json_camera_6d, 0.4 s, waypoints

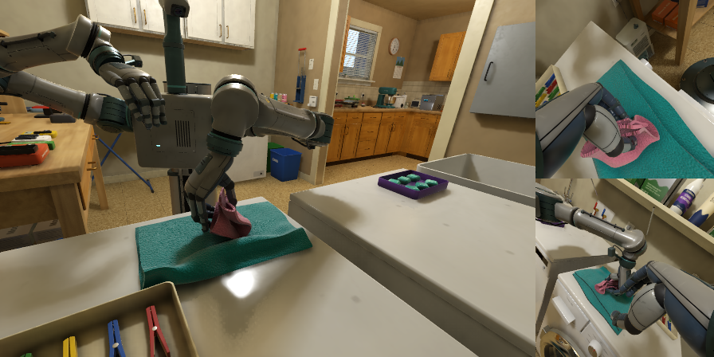R -247 -124 522, 23 93 29, 80 -1 -60, 36, tips 15 22 122, 21 73 123, 4 73 123, -13 74 120, -28 75 108. L -102 72 493, 26 84 48, 85 -44 29, 14, tips 10 -19 123, 19 -47 116, 4 -48 116, -12 -68 119, -27 -82 106. Camera 284, 5 -93 -35
{"right": {"position": [-0.247, -0.124, 0.522], "rotation": [0.556, -0.370, 0.744, 0.798, -0.013, -0.602], "gripper": 0.036, "thumb": [0.015, 0.022, 0.122], "index": [0.021, 0.073, 0.123], "middle": [0.004, 0.073, 0.123], "ring": [-0.013, 0.074, 0.120], "little": [-0.028, 0.075, 0.108]}, "left": {"position": [-0.102, 0.072, 0.493], "rotation": [-0.455, -0.336, 0.825, 0.852, -0.435, 0.293], "gripper": 0.014, "thumb": [0.010, -0.019, 0.123], "index": [0.019, -0.047, 0.116], "middle": [0.004, -0.048, 0.116], "ring": [-0.012, -0.068, 0.119], "little": [-0.027, -0.082, 0.106]}}

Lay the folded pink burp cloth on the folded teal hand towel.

{"right": {"position": [-0.247, -0.124, 0.522], "rotation": [0.556, -0.370, 0.745, 0.798, -0.013, -0.602], "gripper": 0.036, "thumb": [0.015, 0.021, 0.122], "index": [0.021, 0.074, 0.123], "middle": [0.004, 0.073, 0.122], "ring": [-0.013, 0.074, 0.120], "little": [-0.028, 0.075, 0.108]}, "left": {"position": [-0.119, 0.071, 0.481], "rotation": [-0.455, -0.338, 0.824, 0.852, -0.434, 0.293], "gripper": 0.000, "thumb": [0.012, -0.028, 0.121], "index": [0.020, -0.042, 0.113], "middle": [0.005, -0.045, 0.114], "ring": [-0.013, -0.068, 0.119], "little": [-0.027, -0.081, 0.107]}}
